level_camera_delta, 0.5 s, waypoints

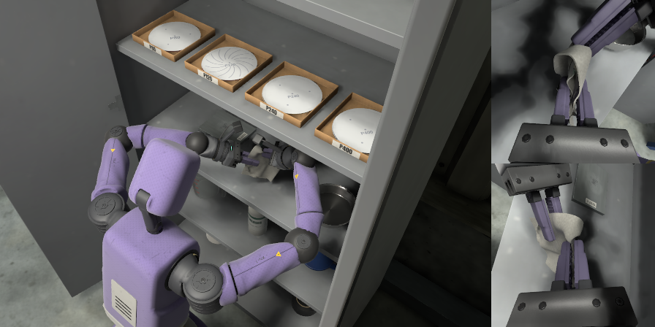R 59 971 897, -48 59 65, 32 -57 75, 3. L 24 1010 905, 91 41 0, 0 0 -100, 8. Camera 1110, 0 75 66, 100 0 0

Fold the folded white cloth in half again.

R500500500500500500502 L500500500500500499498
